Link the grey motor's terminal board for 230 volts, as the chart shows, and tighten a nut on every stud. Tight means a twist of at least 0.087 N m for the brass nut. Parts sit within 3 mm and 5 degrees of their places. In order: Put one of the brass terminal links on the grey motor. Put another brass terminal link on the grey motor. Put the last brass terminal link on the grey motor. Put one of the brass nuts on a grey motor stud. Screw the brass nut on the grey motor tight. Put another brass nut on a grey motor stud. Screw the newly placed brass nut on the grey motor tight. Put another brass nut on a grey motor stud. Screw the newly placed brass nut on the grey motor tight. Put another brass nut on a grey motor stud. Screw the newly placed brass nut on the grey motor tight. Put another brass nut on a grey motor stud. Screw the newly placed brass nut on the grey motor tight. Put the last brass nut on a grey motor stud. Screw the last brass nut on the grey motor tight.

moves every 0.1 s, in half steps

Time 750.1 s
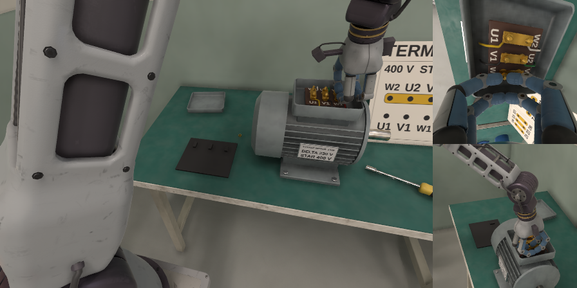C542 R573575369517597517515481597005t519490630i518510631m482506629r482494629e492479306

R500502496500538500500
R498502495500538500500
R498502495500538500500
R498502495497536501500
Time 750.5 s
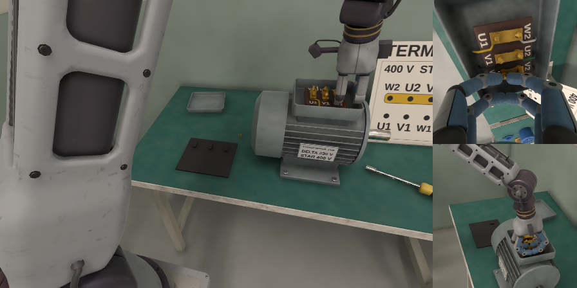C542 R572575368520597512541481589005t519490630i518510631m482506629r482494629e491479306

R498502495497536501500
R497502496494536503500
R497502496489536508500
R497502496488534509500
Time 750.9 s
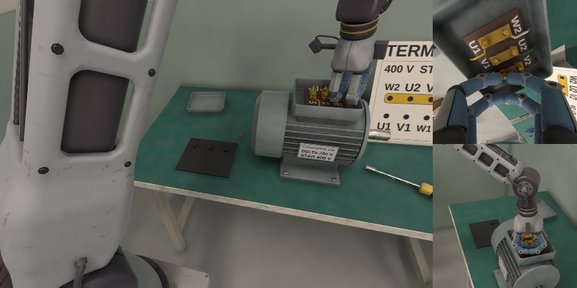C542 R572575367519598501564486576005t519490630i518510631m482506629r482494629e492480309

R497502496489534512500
R499502497489534512500
R497502496490534510500
R497502496493534510500
